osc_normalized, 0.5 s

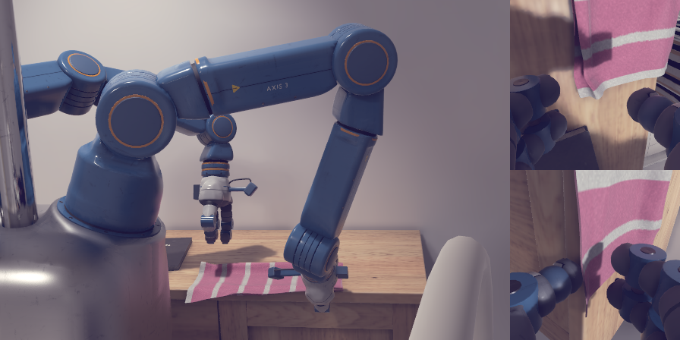R 314 -409 19, 82 0 -58, 58 0 82, 17, tips 0 -20 116, 15 20 117, -15 20 117. L 443 -173 81, -31 0 -95, -95 0 31, 44, tips 0 34 116, 15 -33 117, -15 -32 117. Camera -969 -538 496, 96 19 -19, 18 -98 -5

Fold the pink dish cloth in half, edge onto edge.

[0.000, 0.000, 0.000, 0.000, 0.000, 0.000, 1.00, 0.000, 0.044, 0.001, 0.000, -0.049, 0.014, 0.000, -0.049, 0.014, 0.000, 0.000, 0.000, 0.000, 0.000, 0.000, 0.24, 0.000, 0.000, 0.000, 0.000, 0.000, 0.000, 0.000, 0.000, 0.000]
